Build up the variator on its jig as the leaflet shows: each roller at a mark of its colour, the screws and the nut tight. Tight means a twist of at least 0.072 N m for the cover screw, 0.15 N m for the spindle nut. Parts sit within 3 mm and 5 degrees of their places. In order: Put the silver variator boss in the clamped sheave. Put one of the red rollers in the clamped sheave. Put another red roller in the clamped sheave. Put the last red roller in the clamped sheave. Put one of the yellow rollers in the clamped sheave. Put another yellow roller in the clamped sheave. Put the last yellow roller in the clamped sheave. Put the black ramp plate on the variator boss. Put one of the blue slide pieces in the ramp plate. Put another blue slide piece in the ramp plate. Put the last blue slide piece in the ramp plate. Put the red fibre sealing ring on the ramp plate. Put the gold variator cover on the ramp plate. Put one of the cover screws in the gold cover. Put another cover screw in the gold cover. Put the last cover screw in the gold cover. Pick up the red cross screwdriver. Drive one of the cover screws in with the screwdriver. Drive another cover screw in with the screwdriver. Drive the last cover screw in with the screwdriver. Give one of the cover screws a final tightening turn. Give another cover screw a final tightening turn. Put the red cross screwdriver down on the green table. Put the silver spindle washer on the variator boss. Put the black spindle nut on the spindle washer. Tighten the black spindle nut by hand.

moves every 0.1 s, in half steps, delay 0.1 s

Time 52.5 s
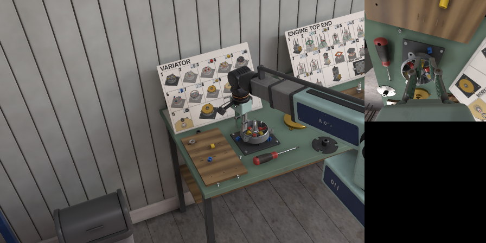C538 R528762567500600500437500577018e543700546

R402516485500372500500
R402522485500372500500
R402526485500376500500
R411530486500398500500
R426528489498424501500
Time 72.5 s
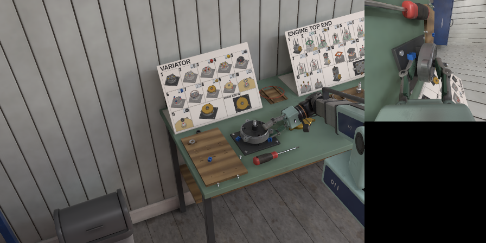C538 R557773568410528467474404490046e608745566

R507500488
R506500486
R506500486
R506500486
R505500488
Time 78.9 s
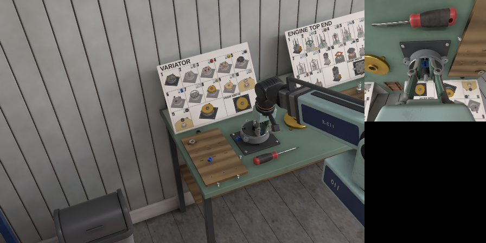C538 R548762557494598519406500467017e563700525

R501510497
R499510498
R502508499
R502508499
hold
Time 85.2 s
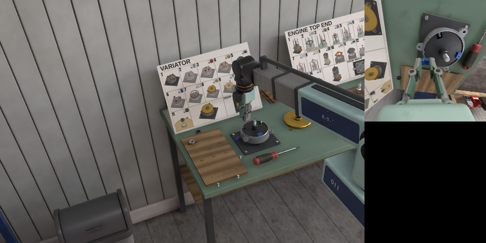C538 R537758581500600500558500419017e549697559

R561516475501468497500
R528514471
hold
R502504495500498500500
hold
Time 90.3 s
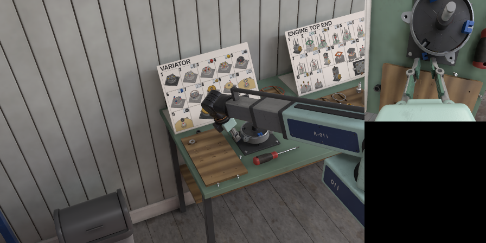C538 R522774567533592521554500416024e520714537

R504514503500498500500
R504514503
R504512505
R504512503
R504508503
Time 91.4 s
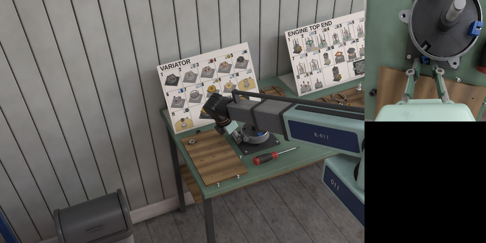C538 R524777567533592521555500416016e521717537

R500500500
hold
hold
R500474500
R500446500
R500422500
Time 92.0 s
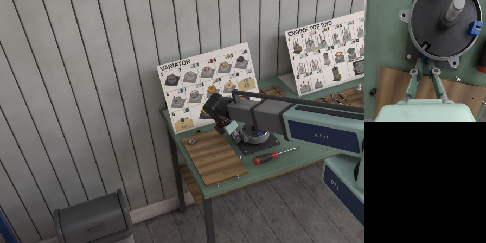C538 R524776567533592521555500416012e521714537

R495422503
R465450510
R433488522
R409524529
R406542530
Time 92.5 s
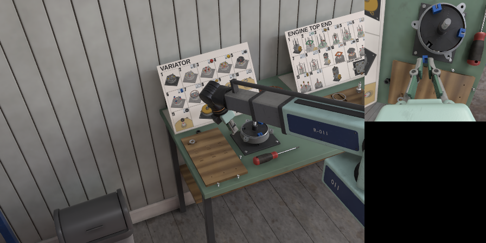C538 R519764569532592521555500416011e517706538

R421546525
R440540518
R467524509
R484512503
hold
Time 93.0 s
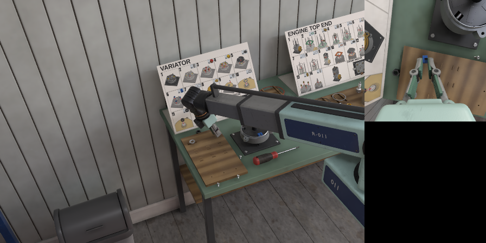C538 R504772573533592521555500416011e502714544

hold
hold
R500502500
R500506500
R500512500
R500514500
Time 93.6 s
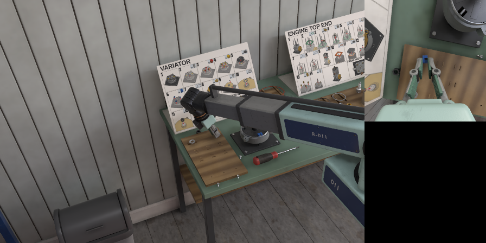C538 R503773573533592521555500416011e502714544

R500514500
R500514500
R500500500
hold
hold
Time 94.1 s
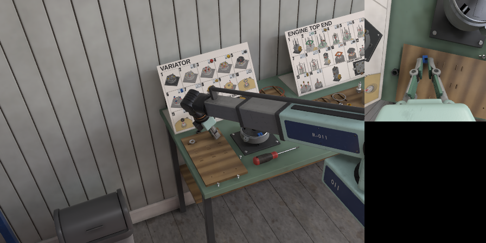C538 R503775573533592522555500416011e501716544

hold
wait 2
R500500500500500500514
R500500500500500500512
hold
hold
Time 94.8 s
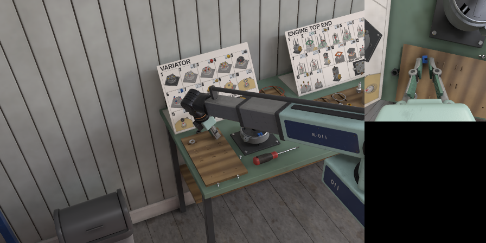C538 R503775573533592521555500416023e502716544

hold
hold
R497490499
R496482497501506502500
R497478499503528512506
R501482502510558524500
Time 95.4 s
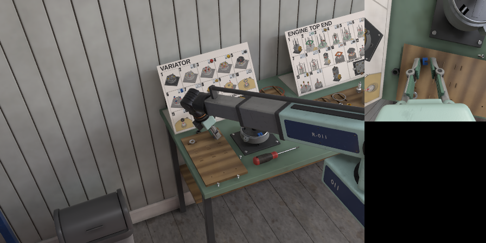C538 R503773573532592521553501415024e502714544

R504488503512586534500
R504494503513602540497
R503496501510610539500
R501496502506614539500
R501496502501616535500
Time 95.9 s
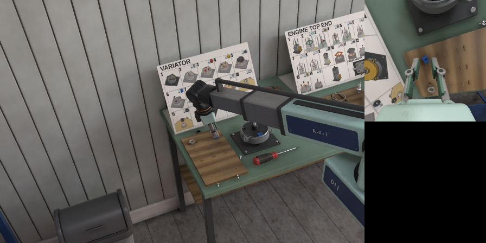C538 R503771573521597513498513401026e508710548

R504494503498616532500
R506494504493608528500
R507494505493594523500
R506496504494562516500
R504498503497532508500
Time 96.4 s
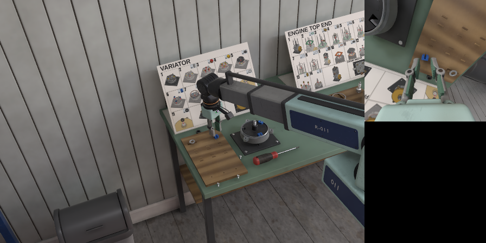C538 R504770574503600501425503434026e517707554

hold
hold
hold
R500514500500502500500
R500528500500506500500
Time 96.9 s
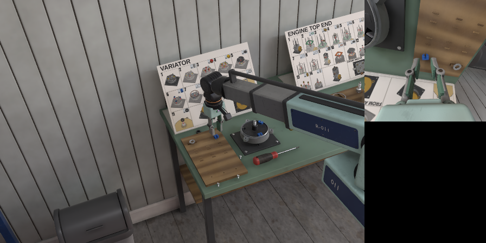C538 R504770574500600500417500445026e519707555

R500534500
R500528500
R500516500
hold
hold
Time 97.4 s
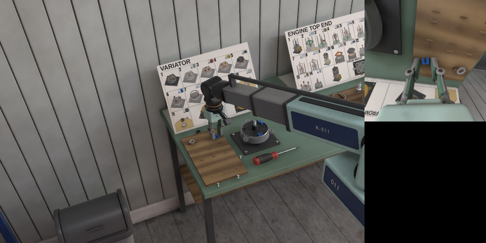C538 R504775574500600500415500447026e519712555

hold
R500500500500500500483
hold
hold
hold
hold
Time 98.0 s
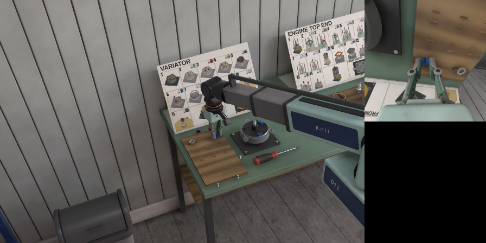C538 R504775574500600500415500447017e519712555

hold
R500490500
R502480499500506500500
R517468498500532500500
R534460497500562500500
R547460497500592500500
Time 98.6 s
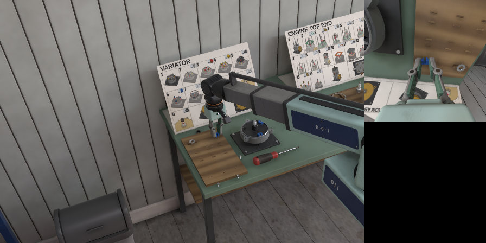C538 R505772574500600500411500455017e520710555

R549464496500610500500
R547472497499620498500
R545474496499624498500
R545476496499624498500
R545476496500624500500
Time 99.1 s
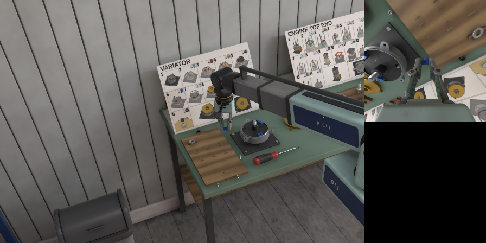C538 R515765574500600500406500534017e528703554

R545478496500624500500
R547480495502624499500
R551482495502624499500
R553486494502622499500
R551496495500610500500
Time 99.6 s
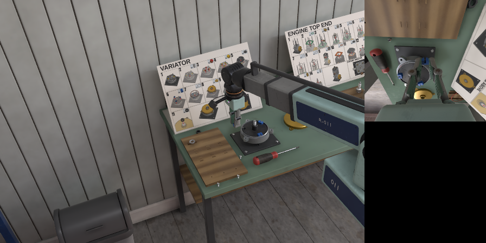C538 R525760573500600500468500595017e537699552

R547506497500590500500
R532510498500556500500
R517506498499528498500
hold
hold
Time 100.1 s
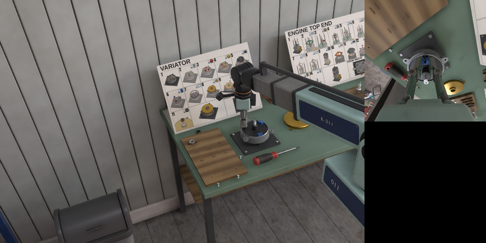C538 R533761572500600500519500598017e545699551

hold
R500502500
R500506500501500502500
R498510501
R498512501
R498512501
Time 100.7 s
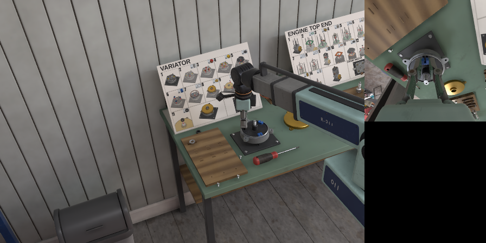C538 R533762572500600500519500598017e545700551

R497512499
R497510499
R498508501
R498508501
R500508500
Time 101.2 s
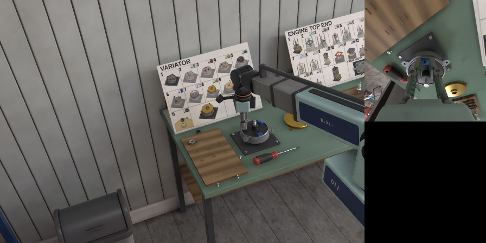C538 R533764572500600500519500598017e545702551

hold
hold
hold
hold
R498500501500500500514
R498500501500500500506
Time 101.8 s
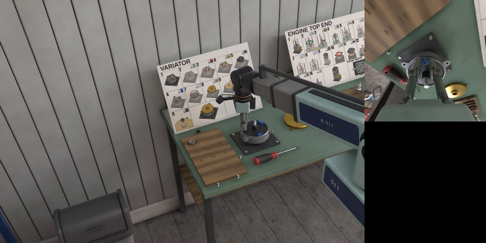C538 R533765572500600500519500598017e545703551

hold
R500500500
hold
hold
hold
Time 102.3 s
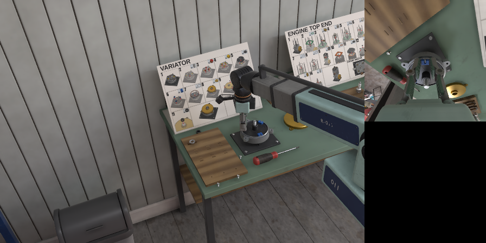C538 R532765572500600500519500598024e545703551

hold
R500490500
R504480505
R519468526
R537466553500498500500
R560478587497492499500
R577494609496482500500
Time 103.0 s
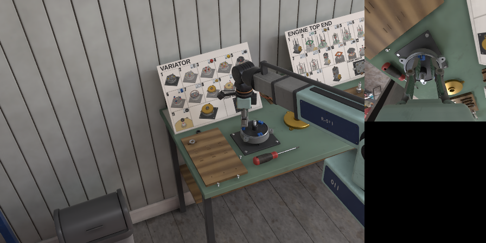C538 R535761576500600500518500598023e547699554

R590508625493472499500
R592516631493464499500
R592524631492460497500
R592528629490458498500
R593530626491458500500
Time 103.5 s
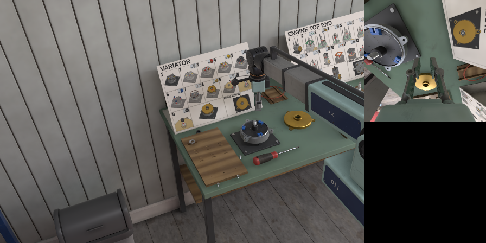C538 R552762601501600495499505600023e560700580

R593532626491460500500
R591534623494464501500
R586536618494470501500
R573532600496480500500
R557526577
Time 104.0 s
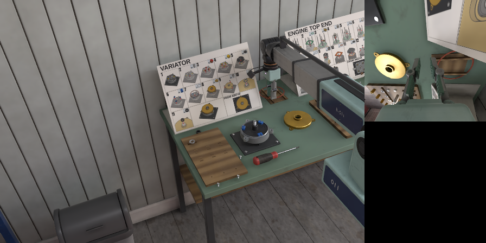C538 R571768628502599490471511595023e575707609

R533516546
R517508521
hold
hold
hold
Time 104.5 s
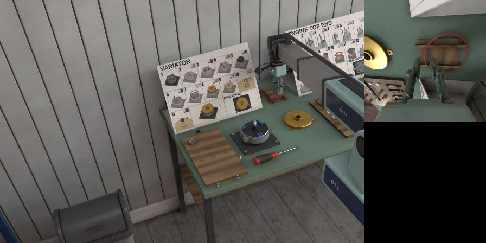C538 R579772638503599488467512594023e581711620

R498512496500500500491
R499522494501500502500
R500528491
R500524496
R501518497
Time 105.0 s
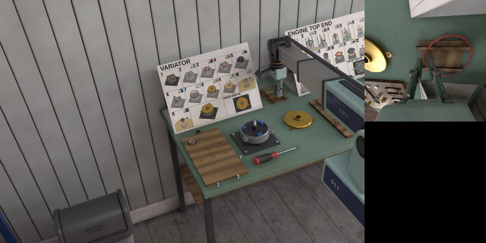C538 R579775637502599489467511594015e581713619

R500514500
hold
hold
hold
hold
R499500498500500500486
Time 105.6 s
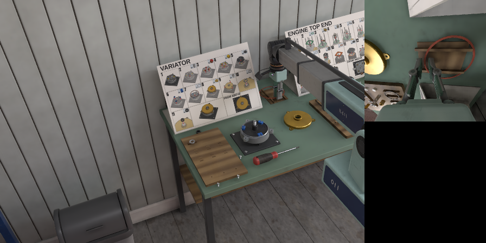C538 R579778637502599489467511594014e581715619

hold
hold
R500500500
hold
hold
hold
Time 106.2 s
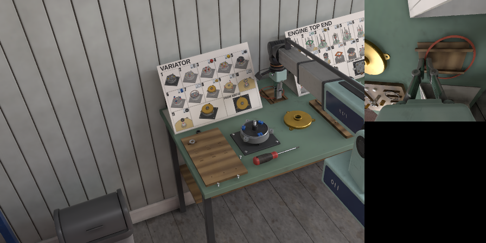C538 R579778637502599489467511594004e581715619

hold
R500486500
R502472495
R509460464
R515454426500498500500
R516450390503482501500
R507444368504462503500
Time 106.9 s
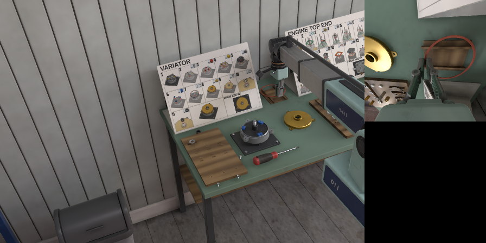C538 R580772632502599489467511594004e582711614

R492442359504440503500
R477442358504428503500
R464444362504418503500
R451448363504414503500
R438452368504414503500
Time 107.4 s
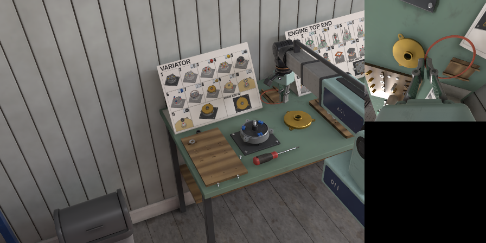C538 R578760603504600493432508573004e581699583

R428458370503418501500
R421466378503430501500
R419476388500444500500
R429494410500464500500
R446510435
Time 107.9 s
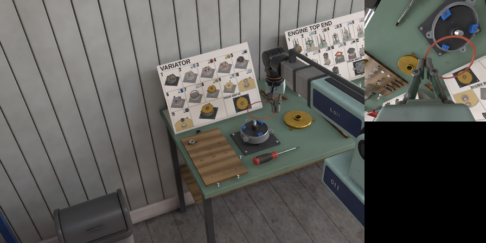C538 R562751574506600499403506523004e566691550

R469514464
R486510485
hold
hold
hold
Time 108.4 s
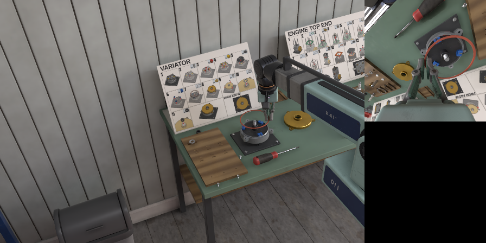C538 R557753568506600499402506518004e563692545

R501518502
R499536503499500498500
R499550503
R498550501
R500542500
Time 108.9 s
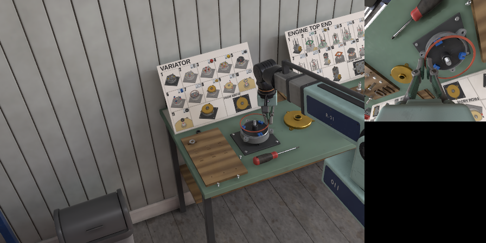C538 R557759568507600499402507518004e563696546

R499532498
R500522500
R500516500
R502508499
R504504498
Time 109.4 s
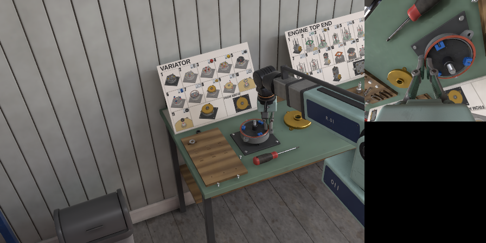C538 R557765568507600499402507518004e562702546

R504500498
hold
hold
R500500500498502501514
R500500500500502500504
R500500500500500500500
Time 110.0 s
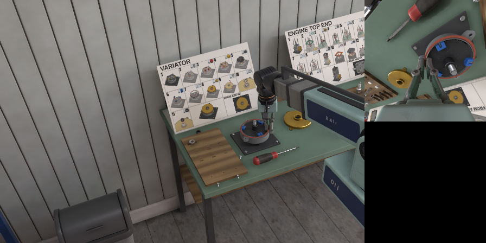C538 R557765568506600499402507519004e563702546

hold
hold
hold
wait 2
R500490500500500500536
R504480503
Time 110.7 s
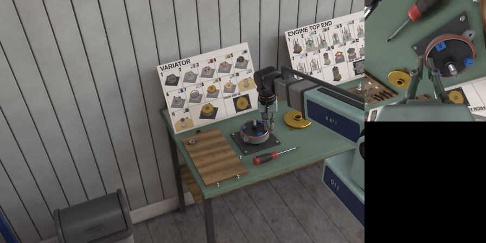C538 R557765568506600499402507519010e563702546

R522474518
R544478536499498503500
R574492557500496504500
R595506572501494506500
R606520580503492505500
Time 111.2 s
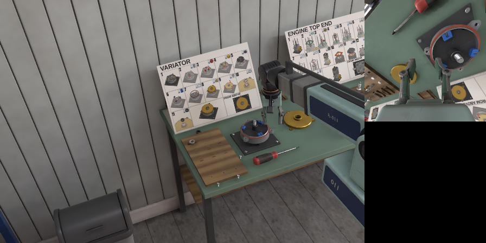C538 R563761573505600498402505518046e568699551

R606530582503490505500
R602538577503490505500
R597542571502492504500
R582540558
R562532545501496502500
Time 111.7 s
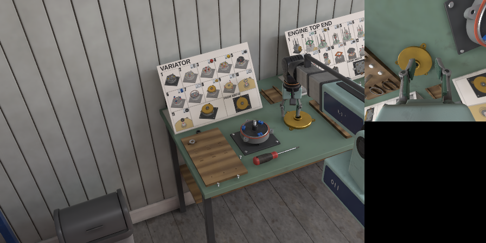C538 R585767589501600500401501511046e588705565

R535520527
hold
hold
R502500499
hold
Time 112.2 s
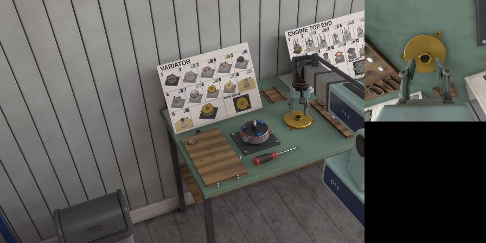C538 R593772595500600500400500510046e595709571

hold
R500514500
R501528502
R501534502
R501528502
R500516500
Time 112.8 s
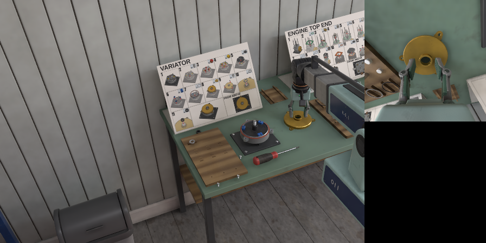C538 R593775595500600500400500510046e596712571

hold
hold
hold
R500500500500502500476
hold
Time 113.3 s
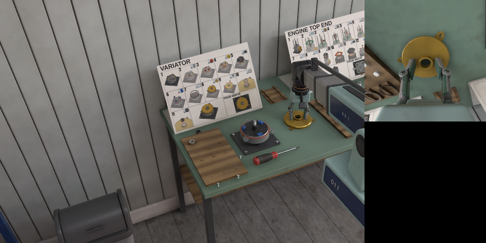C538 R593777595500600500400500510045e596713572

hold
hold
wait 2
R500490500
R497476499
R488448495
